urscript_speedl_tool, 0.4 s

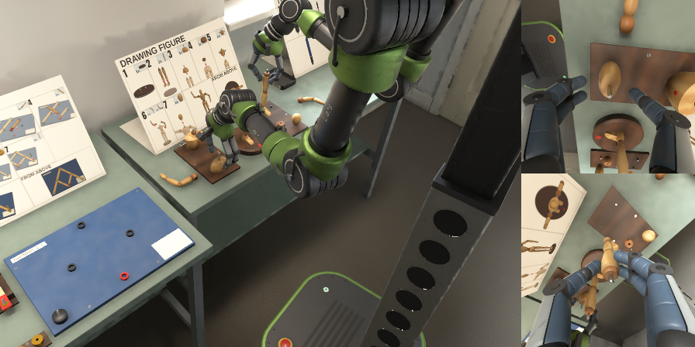R 67 807 1257, 1 100 0, 100 -1 -3, 16, tips 0 -16 145, 12 16 146, -12 17 147. L -59 930 1022, 1 100 0, -69 1 73, 58, tips 0 38 145, 12 -37 147, -12 -37 147. Base. Camera 990, 4 70 72, 100 -6 0

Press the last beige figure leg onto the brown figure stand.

speedl(in_tool([-0.151, -0.049, 0.023, -0.02, 0.00, 0.00]), a=5) # right
rq_move(254) # right
set_thumb([0.000, 0.000, 0.000]) # right
set_index([0.000, 0.000, 0.000]) # right
set_middle([0.000, 0.000, 0.000]) # right
speedl(in_tool([0.001, 0.000, 0.000, 0.00, 0.00, 0.00]), a=5) # left
rq_move(136) # left
set_thumb([0.000, 0.000, 0.000]) # left
set_index([0.000, 0.000, 0.000]) # left
set_middle([0.000, 0.000, 0.000]) # left
set_base([0.000, 0.000, 0.000])
